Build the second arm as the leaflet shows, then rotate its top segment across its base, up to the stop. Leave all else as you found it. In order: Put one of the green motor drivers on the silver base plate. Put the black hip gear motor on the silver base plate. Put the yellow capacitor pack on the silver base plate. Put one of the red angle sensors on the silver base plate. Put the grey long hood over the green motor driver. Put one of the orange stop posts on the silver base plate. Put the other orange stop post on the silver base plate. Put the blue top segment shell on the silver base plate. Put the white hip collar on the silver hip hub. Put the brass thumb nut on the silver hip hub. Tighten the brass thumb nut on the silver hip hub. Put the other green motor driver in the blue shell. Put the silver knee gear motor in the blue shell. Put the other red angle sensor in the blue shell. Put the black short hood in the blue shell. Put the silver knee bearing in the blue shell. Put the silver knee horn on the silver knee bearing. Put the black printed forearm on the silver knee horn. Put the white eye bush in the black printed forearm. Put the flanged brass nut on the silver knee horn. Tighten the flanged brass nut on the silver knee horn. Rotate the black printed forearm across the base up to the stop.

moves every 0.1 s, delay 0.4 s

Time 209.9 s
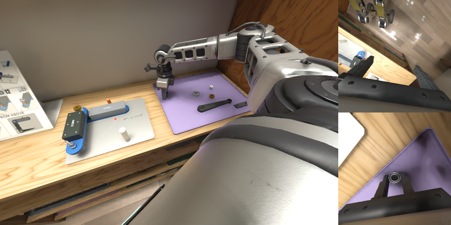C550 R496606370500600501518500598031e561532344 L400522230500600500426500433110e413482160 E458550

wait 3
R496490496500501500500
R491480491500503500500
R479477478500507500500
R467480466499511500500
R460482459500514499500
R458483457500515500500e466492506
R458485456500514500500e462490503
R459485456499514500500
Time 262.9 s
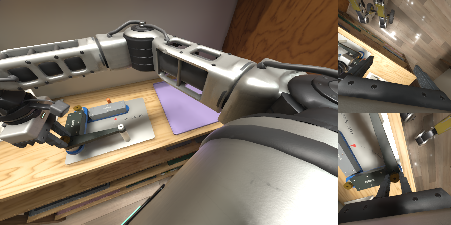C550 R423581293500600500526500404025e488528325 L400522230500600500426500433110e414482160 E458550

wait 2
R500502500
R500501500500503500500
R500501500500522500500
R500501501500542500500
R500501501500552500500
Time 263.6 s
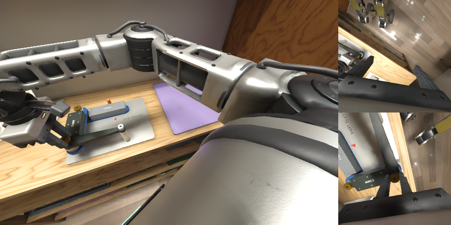C550 R423582293500600500526500404025e488528325 L400522230500600500426500433110e413482160 E458550

R500501500500554500500
R500501500500555500500
R500501500500555500500
R500501500500554500500
R500501500500554500500
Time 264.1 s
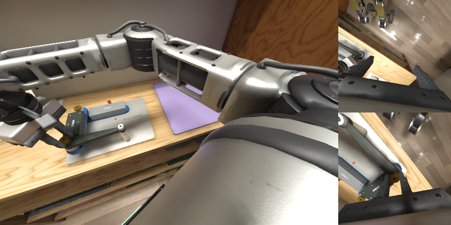C550 R423582293500600500466500406025e488528325 L400522230500600500426500433110e413482160 E458550

R500501500500554500500
R500501500500554500500
R500501500500554500500
R500501500500554500500
R500501500500554500500
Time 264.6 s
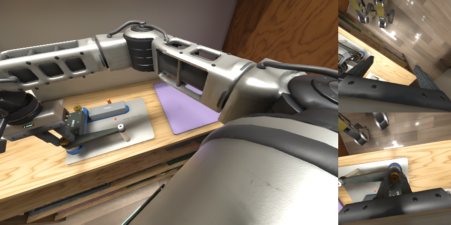C550 R423582293500600500402500478025e488528325 L400522230500600500426500433110e413482160 E458550

R500501500500555500500
R500501500500555500500
R500501500500554500500e500497500
R500500500500554500500
R500500500500554500500
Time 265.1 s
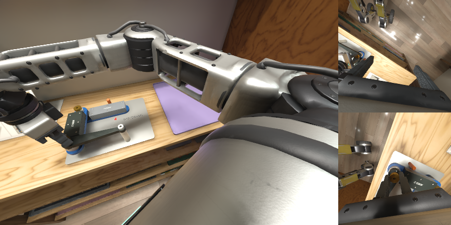C550 R423582293500600500429500571025e488528325 L400522230500600500426500433110e413482160 E458550

R500500501500554500500
R500500501500554500500
R500500501500555500500
R500500500500555500500
R500500500500554500500
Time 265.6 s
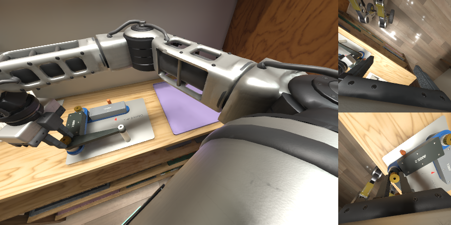C550 R423582293500600500522500598025e488527325 L400523230500600500426500433110e413482160 E458550

R500500500500554500500
R500500501500554500500
R500500501500551500500
R500500501500532500500
R500500500500512500500
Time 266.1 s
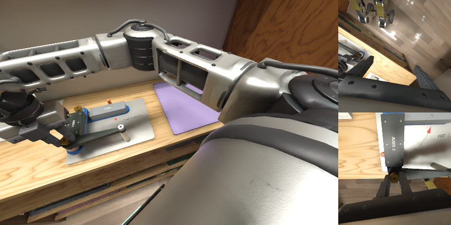C550 R423582293500600500594500534025e488527325 L400523230500600500426500433110e413482160 E458550

hold
hold
R500500500500500500510
R500500500500500500507
R500500500500496500500
